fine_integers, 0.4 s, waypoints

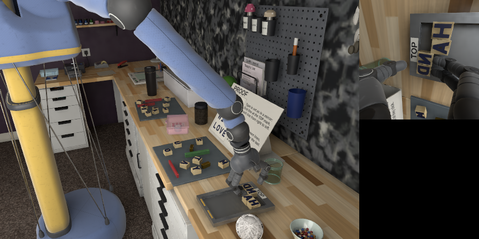R 586 -916 775, 27 -5 -96, -95 14 -27, 57, tips 0 -40 165, 15 39 166, -15 39 166. Base. Camera -36 -1573 1460, 41 82 -41, 89 -46 -4
58638,-91562,77470,-19239,22363,-3143,5692,0,-4017,16490,1517,3930,16619,-1517,3920,16635,0,0,0

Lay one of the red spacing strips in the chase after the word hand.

57807,-90987,79835,-19225,22354,-3157,5618,0,-4026,16483,1517,3868,16610,-1517,3855,16631,11,1,-2
